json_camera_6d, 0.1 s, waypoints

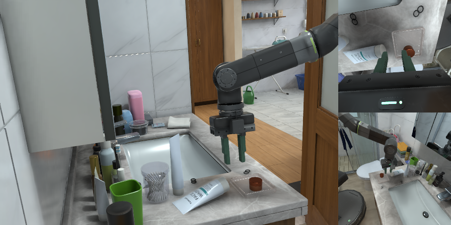R 178 125 855, 10 99 13, 98 -12 16, 32. Camera 440, -8 -96 -26
{"arm": {"position": [0.178, 0.125, 0.855], "rotation": [-0.177, -0.114, 0.978, 0.979, -0.124, 0.163], "gripper": 0.032}}

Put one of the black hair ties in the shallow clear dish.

{"arm": {"position": [0.106, 0.124, 0.890], "rotation": [-0.128, -0.012, 0.992, 0.986, -0.111, 0.126], "gripper": 0.032}}
